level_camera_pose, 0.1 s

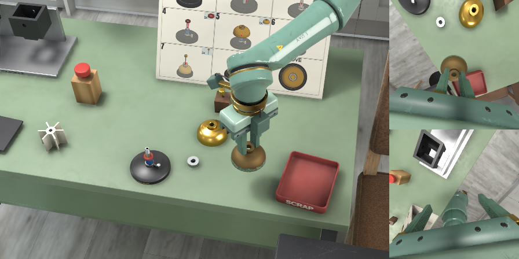R -382 860 1365, 0 100 0, -52 0 85, 110. L 53 994 822, 0 100 0, 81 0 59, 23. Base. Camera 1114, -4 75 66, 100 6 0
R405715591500600500448500585110 L513749456500600500581500559023 B500500500

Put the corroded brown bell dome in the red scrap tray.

L527748454500600500581500559018
